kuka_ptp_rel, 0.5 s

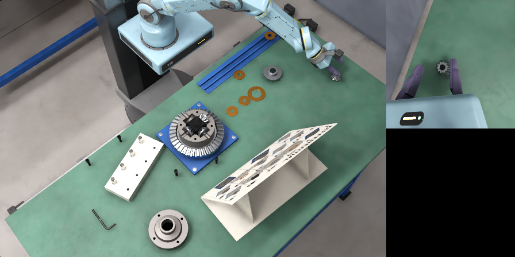R joints -16 51 18 83 60 -15 119, 734 332 69, 72 33 -60, 42 -91 0, 55. Torso joints 486. Base. Camera 1175 -712 1453, -39 30 -87, 66 75 -4

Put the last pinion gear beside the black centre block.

PTP_REL {A1 2.95, A2 3.85, A3 5.39, A4 0.30, A5 -5.42, A6 -5.26, A7 4.26}
